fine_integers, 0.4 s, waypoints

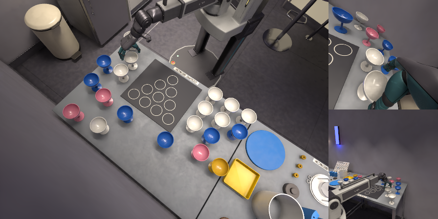R 733 61 122, 0 -1 -100, 100 -4 0, 93, tips 15 -10 122, 24 103 119, 6 105 123, -9 32 78, -19 32 71. Base. Camera 940 718 981, -22 -27 -94, -85 52 5
73279,6051,12228,22653,21703,-45,9310,1497,-991,12198,2390,10322,11914,613,10499,12291,-852,3167,7825,-1865,3200,7113,0,0,0

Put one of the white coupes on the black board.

73279,6051,9828,22656,21702,-44,9088,1503,-613,12220,2384,10130,12021,611,10161,12289,-949,3146,7802,-1814,3205,7156,0,0,0
